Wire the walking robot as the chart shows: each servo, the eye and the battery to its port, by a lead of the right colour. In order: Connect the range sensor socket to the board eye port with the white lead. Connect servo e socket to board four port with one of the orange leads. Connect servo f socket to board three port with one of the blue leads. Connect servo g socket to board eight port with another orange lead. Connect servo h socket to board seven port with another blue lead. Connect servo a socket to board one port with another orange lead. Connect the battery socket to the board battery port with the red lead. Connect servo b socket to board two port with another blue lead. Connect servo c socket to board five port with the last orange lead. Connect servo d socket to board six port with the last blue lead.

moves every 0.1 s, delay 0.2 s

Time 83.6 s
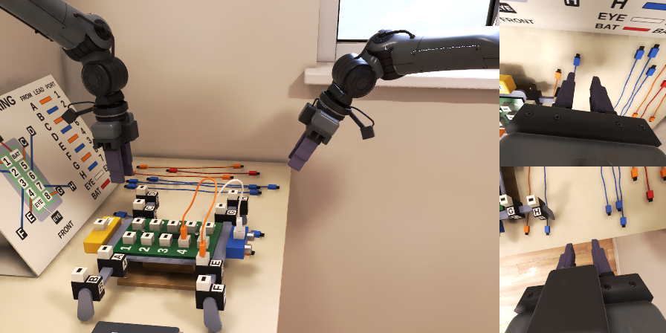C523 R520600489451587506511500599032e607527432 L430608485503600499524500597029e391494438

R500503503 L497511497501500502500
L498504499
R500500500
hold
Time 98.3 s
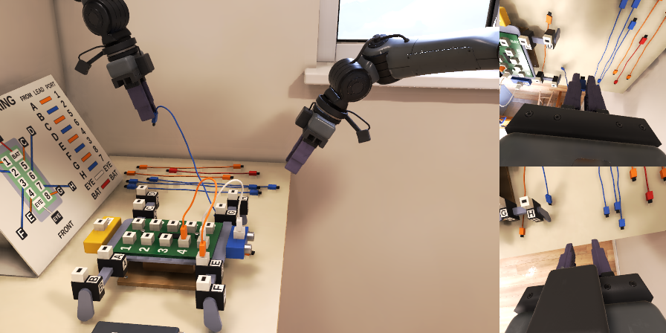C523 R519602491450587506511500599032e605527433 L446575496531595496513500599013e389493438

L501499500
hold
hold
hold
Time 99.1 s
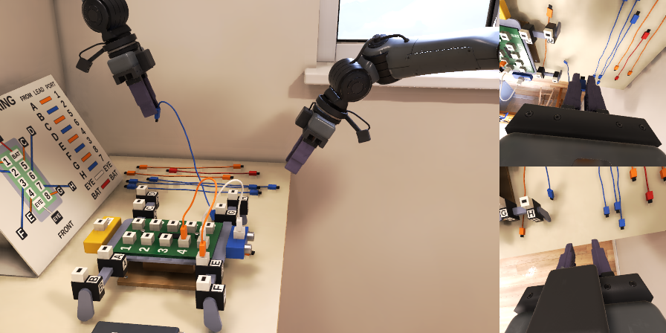C523 R519602491450587506511500599032e605527433 L447574496534594496513500599013e389492438

L505486501500500497500e496488502
L508480500499500495500
L511477500499500494500e495485503
L514477499499500494500
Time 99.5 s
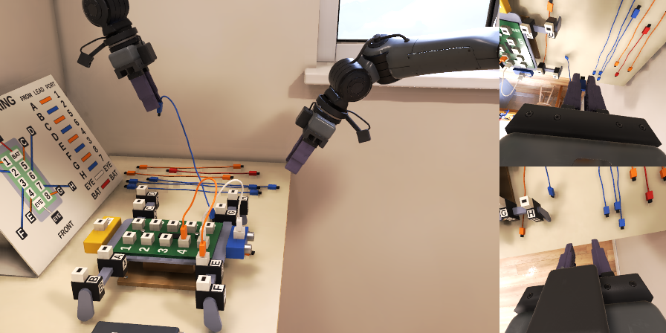C523 R519602491451587506511500599032e605527433 L449569496537593495513500599013e388489438

L516476500500500494500
L518477499499500494500
L519480499499500495500
L520483500
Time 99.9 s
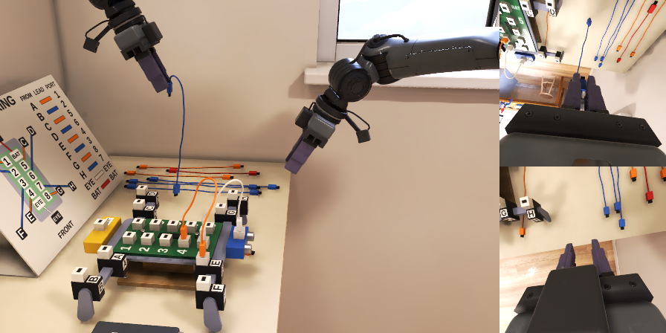C523 R519602491450587506511500599032e605527433 L456559496545589495513500599013e386484439

L521485499e503498509
L522486499500500499500e503495511
L523486500e504496512
L524487500e506498514
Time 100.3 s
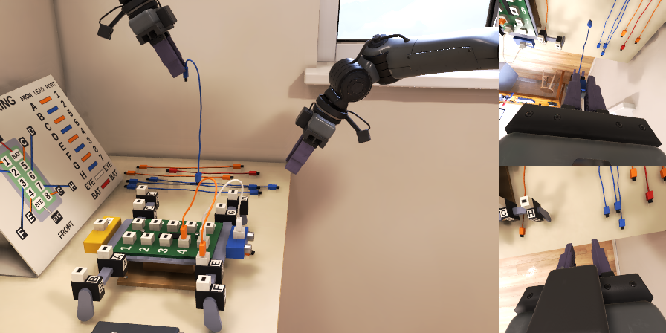C523 R519602491451587506511500599032e605527433 L465551496547588494513500599013e387484441

L526489500e507497516
R500500500 L526491500
L525493500e509501516
L522495499
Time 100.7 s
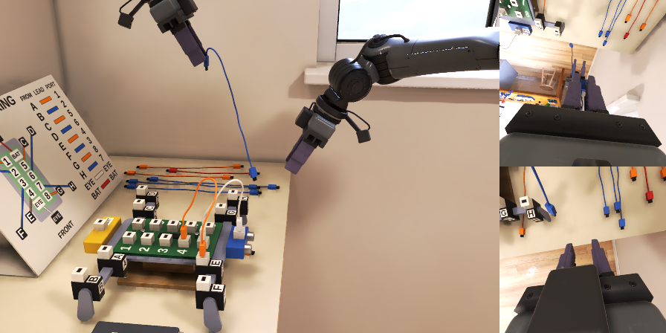C523 R519602491451587506511500599032e605527433 L476546496548588494513500599013e389482447

L516496500e507499510
L510498499
hold
L501501499
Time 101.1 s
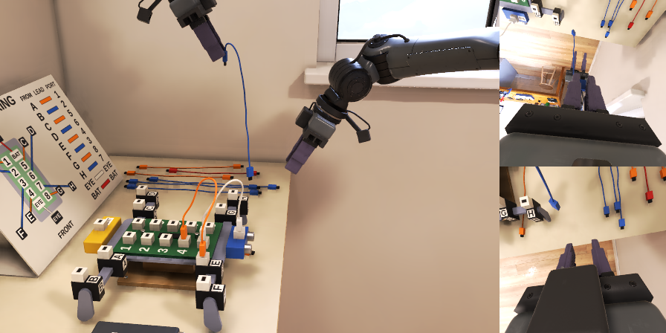C523 R519602491451587506511500599032e605527433 L484544495548588494513500599013e393483453

hold
hold
hold
hold
